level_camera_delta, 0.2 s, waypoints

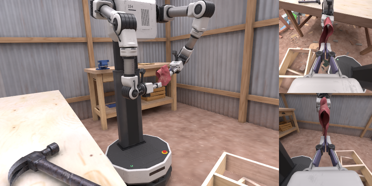R 101 171 955, 72 0 69, 69 -9 -72, 2. L 171 126 1034, -60 42 -68, -75 0 67, 2. Camera 1035, -1 22 98, 100 6 0

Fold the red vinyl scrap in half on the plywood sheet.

R500500500500500500499 L502497500504499496498
